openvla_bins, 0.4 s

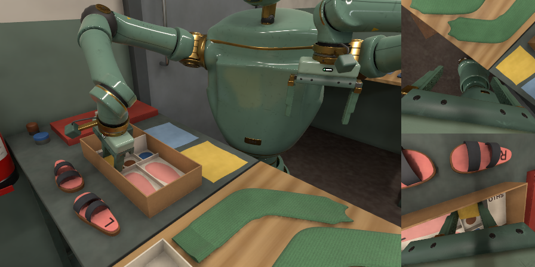R -230 73 655, -24 72 66, -66 -61 43, 45. L 262 -44 571, 0 88 47, -93 -17 31, 110. Base. Camera 414, 0 -88 -47

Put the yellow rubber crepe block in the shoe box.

128 128 128 128 128 128 139 128 128 128 128 128 128 255 128 128 128
